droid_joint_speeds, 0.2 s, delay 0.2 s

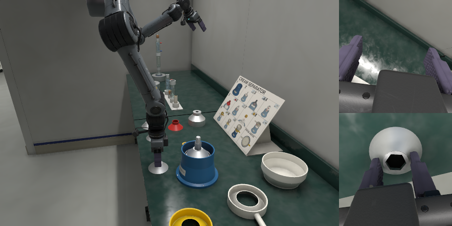R joints -9 62 -58 83 -21 -22 90, 140 -447 37, 0 0 -100, -14 -99 0, 43. L joints 17 22 -13 116 24 -94 14, 574 334 501, 61 25 -75, 40 -92 2, 94. Torso joints 767. Base. Camera 18 -1290 642, 19 89 -41, 98 -21 -2

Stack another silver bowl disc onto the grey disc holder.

[0.00, 0.00, 0.00, 0.00, 0.00, 0.00, 0.00, 0.58, 0.00, 0.00, 0.00, 0.00, 0.00, 0.00, 0.00, 0.00, 0.000, 0.000, 0.000, 0.00]
